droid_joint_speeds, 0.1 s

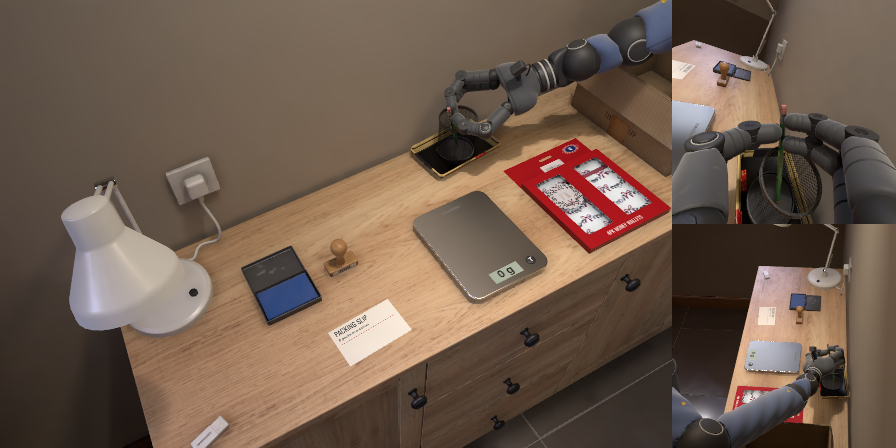R joints 48 82 -80 101 11 8 147, 824 -537 135, 85 45 -29, 52 -80 30, 1, tips 0 -14 158, 15 9 159, -15 9 160. Torso joints 733. Camera 701 352 872, 27 -58 -77, -94 -31 -9

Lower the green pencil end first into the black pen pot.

[0.00, 0.01, 0.00, 0.01, 0.00, 0.00, 0.00, 0.95, 0.000, -0.019, 0.000, 0.000, 0.024, 0.000, 0.000, 0.024, 0.000, 0.000]
